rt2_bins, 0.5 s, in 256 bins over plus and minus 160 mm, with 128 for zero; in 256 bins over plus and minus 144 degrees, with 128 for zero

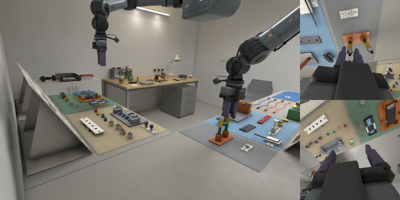R 577 -161 287, 0 0 -100, 0 -100 0, 94. L 121 367 114, 0 -1 -100, 100 -6 0, 27. Base. Camera 719 844 360, -40 -87 -28, -91 40 4

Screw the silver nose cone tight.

0 128 128 128 128 128 128 0 128 129 128 128 128 138 182 128 128 128
